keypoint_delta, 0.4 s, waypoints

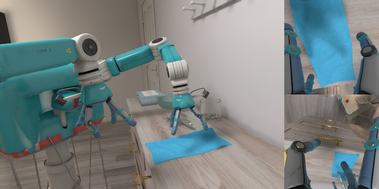R -118 182 493, 14 99 5, 41 -11 91, 64, tips 0 -39 123, 95 0 110, 0 39 123, -90 0 114. L 149 274 675, 12 99 -7, 72 -13 -68, 126, tips 0 71 123, 92 0 112, 0 -71 124, -93 0 112. Camera 1215, -2 20 98, 100 9 0

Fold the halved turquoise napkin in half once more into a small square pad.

R475505485499500496501500504t500500500i502500498m500501500r496500496 L497529493525513593447491435t500500500i503500497m500500500r497500497
